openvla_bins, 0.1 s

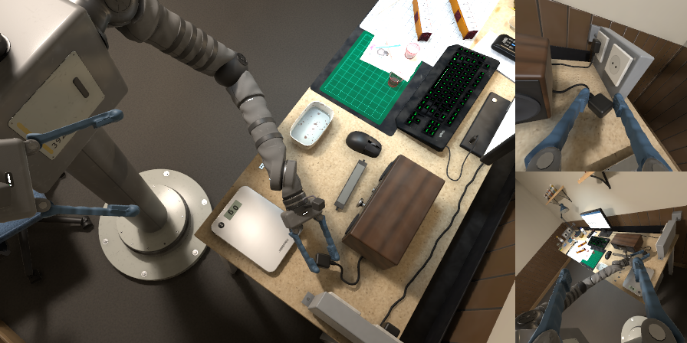R -198 -11 560, 82 -16 55, 15 99 6, 124. L 174 236 1010, 43 90 3, -86 41 -31, 49. Camera 1092, 1 -36 -93

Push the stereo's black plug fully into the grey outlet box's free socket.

128 128 128 128 128 128 255 130 129 126 124 115 124 80
